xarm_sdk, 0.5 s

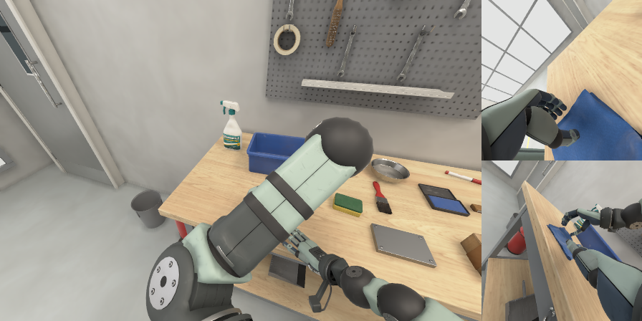R 360 241 12, -3 23 -97, 10 97 22, 25, tips 46 87 63, 23 121 81, 4 128 86, -15 123 80. L 336 457 41, -2 2 -100, 90 -43 -3, 38, tips 12 -14 104, 17 -65 105, 3 -65 105, -10 -65 102. Camera 93 81 583, 35 72 -60, 90 -43 0
right.set_servo_cartesian([360.3, 241.0, 11.9, 167.2, -2.9, 174.9])
right.set_gripper_position(262)
right.move_thumb(46.0, 87.1, 62.9)
right.move_index(22.6, 120.8, 81.4)
right.move_middle(3.6, 128.3, 86.2)
right.move_ring(-15.3, 123.2, 80.4)
left.set_servo_cartesian([336.1, 457.0, 41.2, -178.4, -0.8, 64.6])
left.set_gripper_position(398)
left.move_thumb(12.4, -14.5, 104.3)
left.move_index(17.5, -64.7, 105.1)
left.move_middle(3.0, -64.9, 105.1)
left.move_ring(-10.1, -64.9, 101.9)

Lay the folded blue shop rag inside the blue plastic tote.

right.set_servo_cartesian([360.1, 240.5, 12.1, 167.2, -2.9, 174.9])
right.set_gripper_position(260)
right.move_thumb(46.7, 87.4, 62.1)
right.move_index(22.5, 121.0, 81.6)
right.move_middle(3.5, 127.6, 86.9)
right.move_ring(-15.4, 122.6, 81.2)
left.set_servo_cartesian([335.1, 456.5, 26.7, -178.4, -0.7, 64.6])
left.set_gripper_position(397)
left.move_thumb(12.5, -14.3, 104.3)
left.move_index(17.5, -64.8, 105.1)
left.move_middle(3.0, -65.0, 105.1)
left.move_ring(-10.1, -65.1, 101.9)
